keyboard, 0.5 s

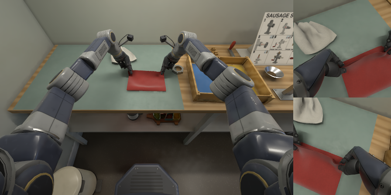R 94 536 563, -38 81 -44, 0 47 88, 0, tips 14 39 125, 16 52 126, 6 45 63, -10 43 56, -22 42 51. L -95 533 568, 37 82 -44, 0 -48 -88, 0, tips 14 -37 126, 17 -50 125, 6 -45 63, -10 -43 56, -22 -42 51. Base. Head 0 55. Camera 1429, 0 82 57, 100 0 0

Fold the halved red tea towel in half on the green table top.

R> d1 f7 w2 k3 L> f5 w1 k3
